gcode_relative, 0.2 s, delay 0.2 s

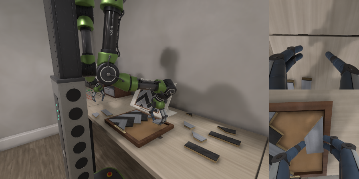R 324 -251 866, 0 -3 -100, 7 -100 3, 43, tips 0 -30 145, 12 30 147, -12 30 146. L 227 445 860, -3 0 -100, 100 -6 -3, 59, tips 0 39 146, 12 -38 146, -12 -38 146. Base. Camera -252 -744 1235, 61 77 -21, 78 -62 -1

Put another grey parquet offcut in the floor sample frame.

T1 G91 G1 X8.1 Y13.9 Z0.2 A1.4 B0.0 C-7.5 S28.3
T2 G91 G1 X0.0 Y0.0 Z0.0 A0.0 B0.0 C0.0 S59.5
